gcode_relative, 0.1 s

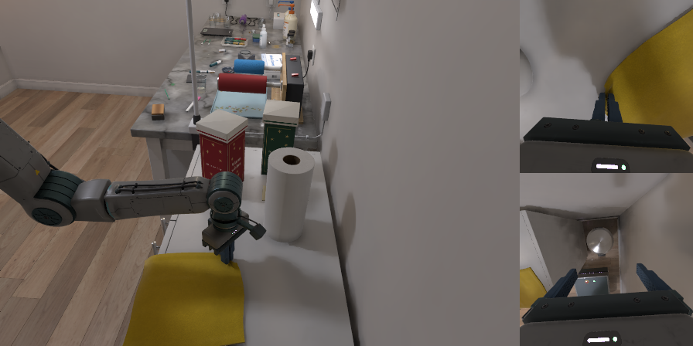R 724 -240 225, 0 0 -100, 0 -100 0, 110. L 599 312 15, 1 0 -100, -59 -81 -1, 4. Camera 671 -225 687, -1 80 -60, 100 5 5

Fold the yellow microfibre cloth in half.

T2 G91 G1 X4.9 Y3.5 Z2.9 A1.2 B-1.3 C-0.5 S0.0
